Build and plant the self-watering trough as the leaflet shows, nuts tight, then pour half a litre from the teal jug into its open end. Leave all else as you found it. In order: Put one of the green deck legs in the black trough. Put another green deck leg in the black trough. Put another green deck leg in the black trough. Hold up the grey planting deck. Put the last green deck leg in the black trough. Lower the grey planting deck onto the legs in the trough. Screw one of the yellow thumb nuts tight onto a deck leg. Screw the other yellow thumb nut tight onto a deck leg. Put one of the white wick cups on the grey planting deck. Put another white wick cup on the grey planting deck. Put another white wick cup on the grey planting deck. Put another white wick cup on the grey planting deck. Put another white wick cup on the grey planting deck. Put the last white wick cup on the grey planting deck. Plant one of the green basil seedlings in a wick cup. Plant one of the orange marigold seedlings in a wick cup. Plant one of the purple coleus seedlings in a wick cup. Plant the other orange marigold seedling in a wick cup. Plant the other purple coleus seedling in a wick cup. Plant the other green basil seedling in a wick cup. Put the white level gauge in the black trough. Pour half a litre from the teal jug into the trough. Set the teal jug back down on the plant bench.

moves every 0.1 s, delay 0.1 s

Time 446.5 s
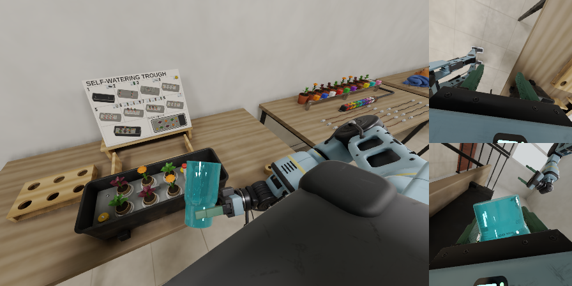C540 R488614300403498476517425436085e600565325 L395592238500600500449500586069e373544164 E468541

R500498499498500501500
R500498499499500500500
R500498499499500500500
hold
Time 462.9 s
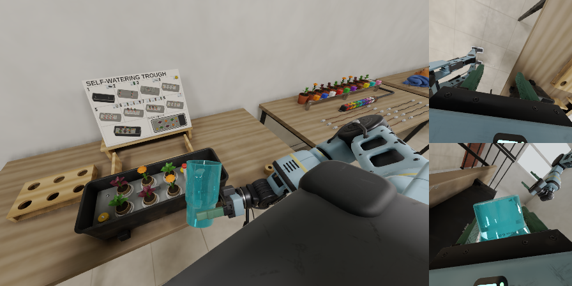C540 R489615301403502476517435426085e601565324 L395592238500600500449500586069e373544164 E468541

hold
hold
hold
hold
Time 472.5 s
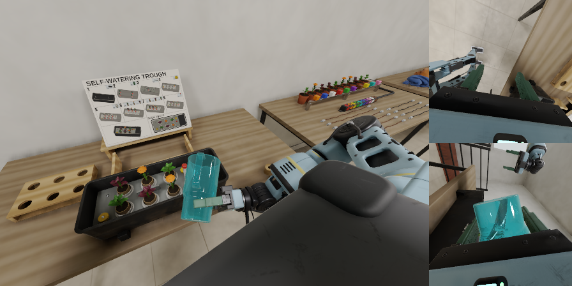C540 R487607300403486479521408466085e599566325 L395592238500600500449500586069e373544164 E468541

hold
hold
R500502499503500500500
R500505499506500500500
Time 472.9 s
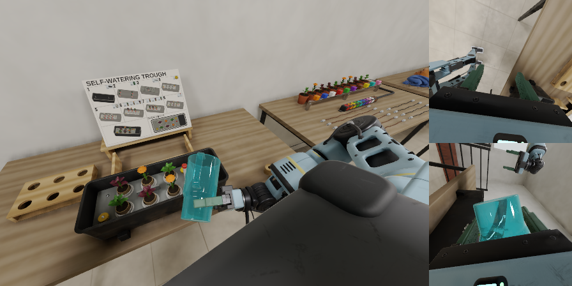C540 R487607300403486479521408466085e599566325 L395592238500600500449500586069e373544164 E468541

R500507499509500499500
R500508499511500499500
R501509499513500499500
R501509500514500499500
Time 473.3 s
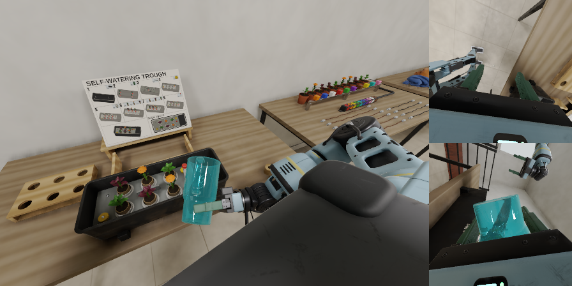C540 R487610299403490478520414453085e599567325 L395592238500600500449500586069e373544164 E468541

R501508502514500498500
R501507503513500498500
R502505503512500499500
R502503503510500499500
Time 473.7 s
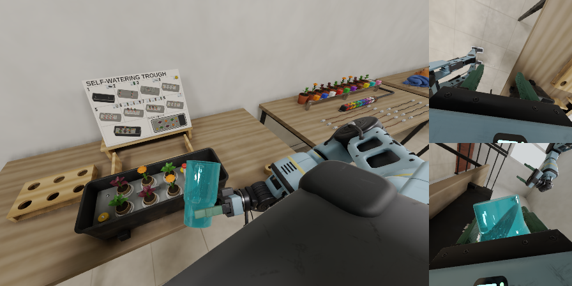C540 R488614300403497476518424437085e600566325 L395592238500600500449500586069e373544164 E468541

R501502502507500500500
R500501501505500500500
hold
hold
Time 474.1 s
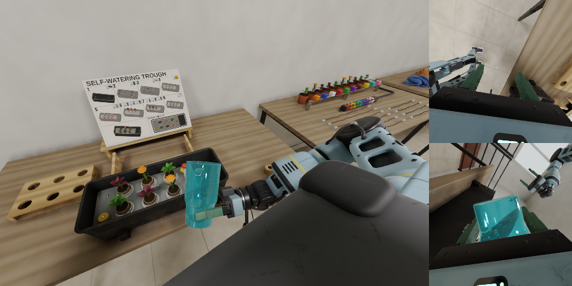C540 R488615301403500476517431430085e601566324 L395592238500600500449500586069e373544164 E468541

hold
hold
hold
hold
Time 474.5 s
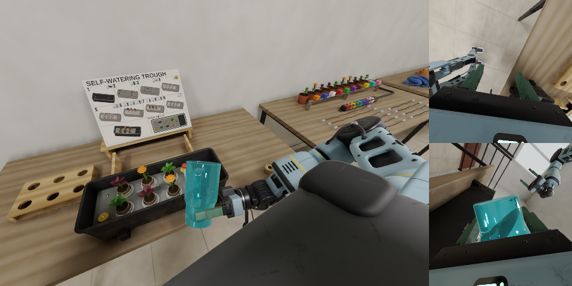C540 R488615301403500476517431430085e601566324 L395592238500600500449500586069e373544164 E468541

hold
hold
hold
hold
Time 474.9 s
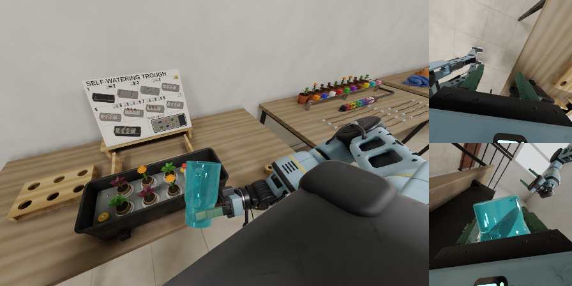C540 R488615301403500476517431430085e601566324 L395592238500600500449500586069e373544164 E468541

hold
hold
hold
R500494500499500500500
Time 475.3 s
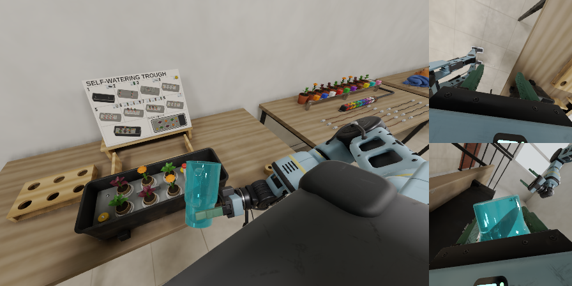C540 R488615301403500476517431430085e601566324 L395592238500600500449500586069e373544164 E468541

R499489501497500500500
R499486501496500501500
R499485501495500501500
R498485503494500501500
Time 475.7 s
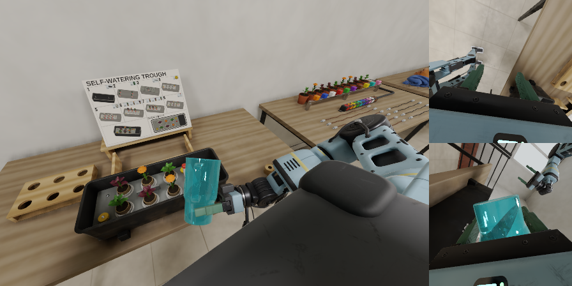C540 R488610301403499476517428433085e602564324 L395592238500600500449500586069e373544164 E468541

R497486506493500501500e498492502
R496486509493500501500
R496485511493500501500
R495488512492500501500
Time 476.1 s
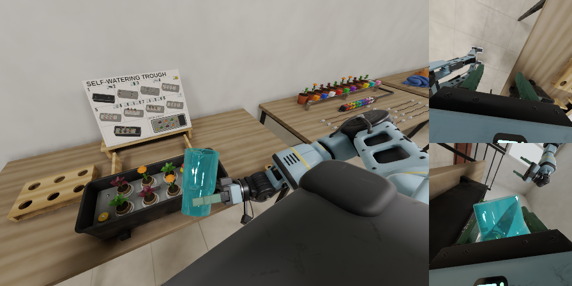C540 R486605305403495476518421441085e601562325 L395592238499600500449500586069e373544165 E468541

R495490513492500501500
R494491513492500501500
R495493513492501501500
R495493512492501501500
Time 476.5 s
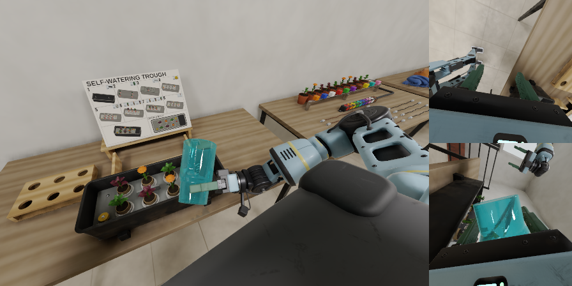C540 R484601310403491477519415451085e600560326 L395592238500600500449500586069e373544165 E468541

R496493510493500501500
R497494506494500501500
R498494503494500501500
R499495502494500501500
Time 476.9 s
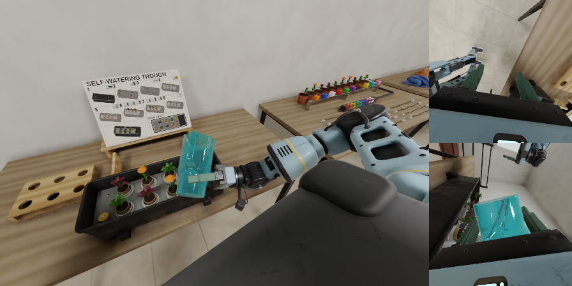C540 R483598314403488479520410461085e598559327 L395592238499600500449500586069e373544165 E468541

R499496501496500501500
R500498501497500501500
R500498501498500501500
R500498500498500500500
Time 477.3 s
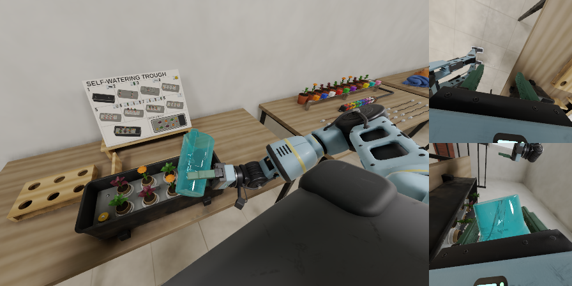C540 R482597314403485480521408467085e598559327 L395592238500600500449500586069e373544165 E468541

R500498500498500500500
R500498501498500500500
R500498501498500500500
R500497500498500501500
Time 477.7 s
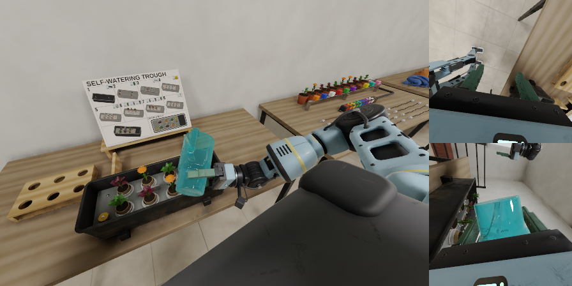C540 R482596315403485480521407470085e598559327 L395592238500600500449500586069e373544165 E468541

R500497501498500501500
R499498501498500500500
hold
R500499500
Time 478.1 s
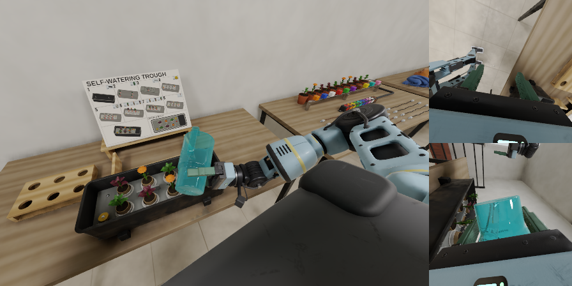C540 R482596315403484481521406473085e598559327 L395592238500600500449500586069e373544165 E468541

R500499500500500500500
hold
hold
hold
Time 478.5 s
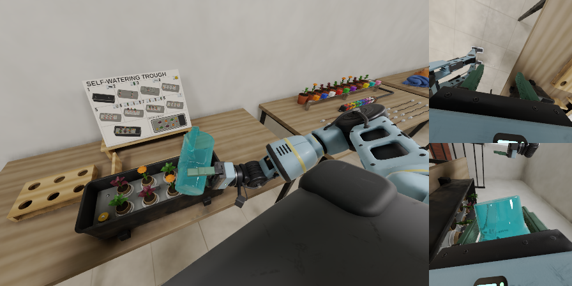C540 R482596315403484481521406474085e598559328 L395592238500600500449500586069e373544165 E468541

hold
hold
hold
R500501499503500500500
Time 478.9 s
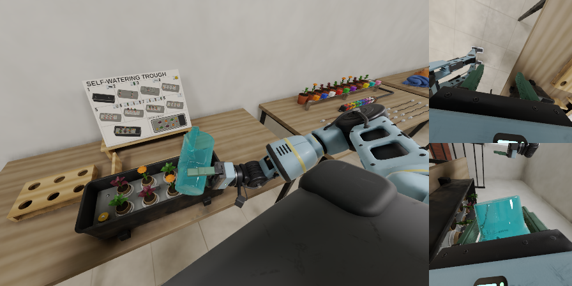C540 R482595315403484481521406474085e598559328 L395592238500600500449500586069e373544165 E468541

R500504498506500500500
R500506498509500499500
R501507497511500499500
R503507494512500499500
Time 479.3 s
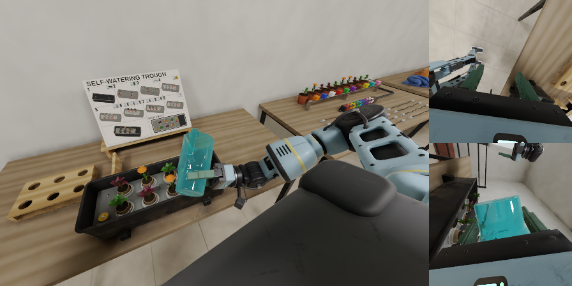C540 R482597314403486480521408467085e598559327 L395592238500600500449500586069e373544165 E468541

R505508490512500499500
R506508485512500499500
R507510481511500499500
R508512481511500499500
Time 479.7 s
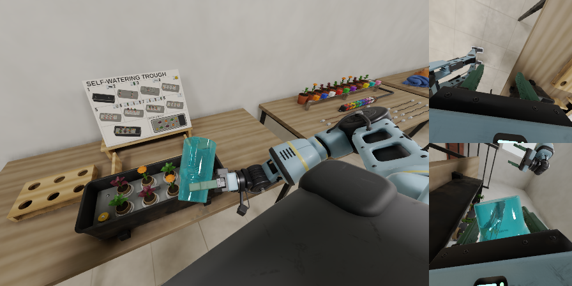C540 R484601309403492477519416449085e600560326 L395592238500600500449500586069e373544165 E468541

R508514483511500498500e504503497
R506516485511500499500
R505518489510500499500
R503520493509499499500
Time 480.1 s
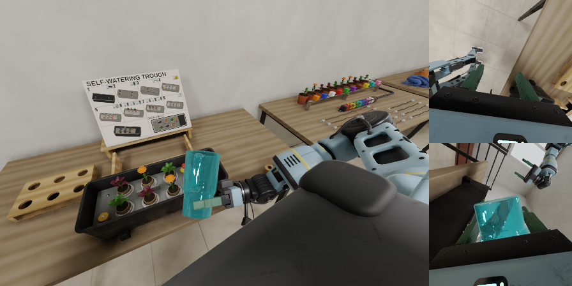C540 R487608302403497477517425436085e602562325 L395592238500600500449500586069e373544165 E468541

R502520497508499499500
R501513499
hold
R500500500
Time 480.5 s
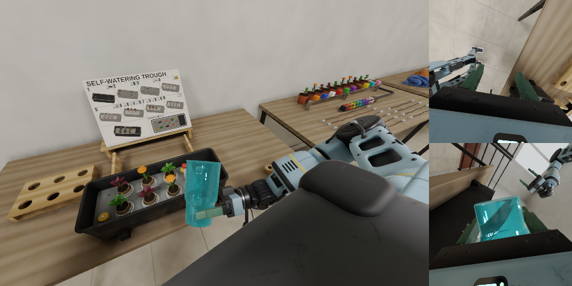C540 R488614301403500476517431430085e600565325 L395592238500600500449500586069e373544165 E468541

hold
hold
hold
hold
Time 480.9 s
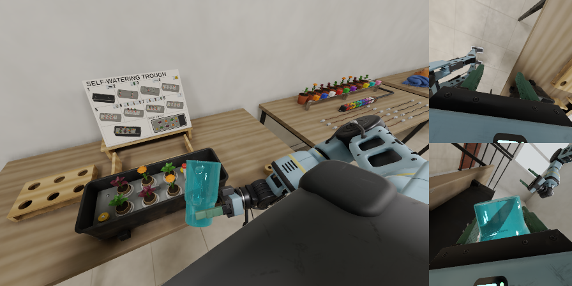C540 R488614301403500476517431430085e600565325 L395592238500600500449500586069e373544165 E468541

hold
hold
hold
hold
